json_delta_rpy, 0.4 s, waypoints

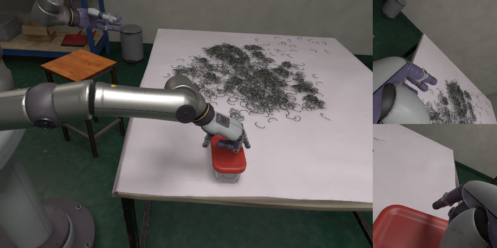R 812 -198 92, 15 16 -98, 95 -31 9, 71, tips 16 -12 136, 28 114 138, 5 36 99, -11 31 88. L 478 317 294, 99 0 -17, 6 -94 34, 106, tips 17 12 136, 28 -115 137, 6 -116 138, -18 -116 134. Camera 592 -748 635, 13 77 -63, 99 -13 5

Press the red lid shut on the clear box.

{"right": {"position": {"x": -30.4, "y": 52.2, "z": 22.5}, "rotation": {"roll": -5.8, "pitch": 0.3, "yaw": 3.3}, "thumb": {"thumb_x": 0.1, "thumb_y": -0.3, "thumb_z": 0.2}, "index": {"index_x": -0.4, "index_y": -0.6, "index_z": -0.2}, "middle": {"middle_x": 0.0, "middle_y": 0.1, "middle_z": -0.7}, "ring": {"ring_x": 0.0, "ring_y": -0.6, "ring_z": -0.6}}, "left": {"position": {"x": 0.1, "y": 0.1, "z": -0.1}}}
